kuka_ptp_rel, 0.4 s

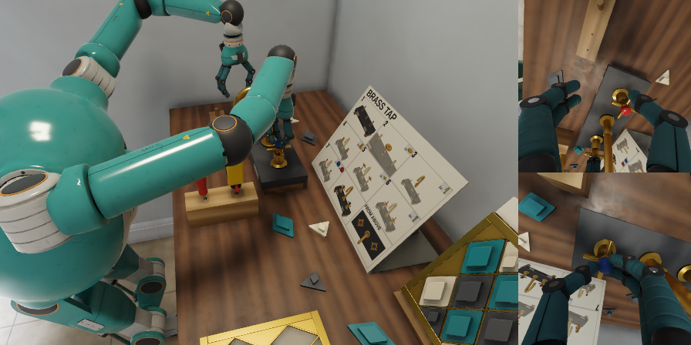R joints 117 16 -67 52 90 -98 -49, 553 88 147, 0 0 -100, -34 94 0, 14, tips 0 -17 146, 12 14 146, -12 15 147. L joints 137 91 -110 102 -69 85 52, 478 358 190, 0 0 -100, 94 33 0, 69, tips 0 43 146, 12 -42 147, -12 -42 147. Torso joints 422. Base. Camera 342 -656 692, 15 74 -65, 98 -21 -2

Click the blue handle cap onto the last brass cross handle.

R: PTP_REL {A1 0.66, A2 0.25, A3 0.48, A4 -0.03, A5 0.26, A6 -0.80, A7 0.00}
R: GRIP(0.0)
R: SET_thumb({thumb_x 0.0, thumb_y 4.5, thumb_z -1.5})
R: SET_index({index_x 0.0, index_y -3.1, index_z -1.1})
R: SET_middle({middle_x 0.0, middle_y -4.1, middle_z -1.2})
L: GRIP(68.9)
